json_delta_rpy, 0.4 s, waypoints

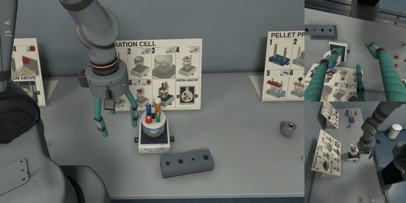R 371 -76 204, 1 -1 -100, -80 60 -1, 88. Base. Camera -68 -196 702, 73 2 -69, 0 -100 -3

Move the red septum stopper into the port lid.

{"arm": {"position": {"x": -25.9, "y": 37.7, "z": 6.8}, "rotation": {"roll": 0.5, "pitch": 0.1, "yaw": 0.0}, "grip": 1.00}, "base": {"forward": 0.0, "left": 0.1, "turn_left": 0.0}}
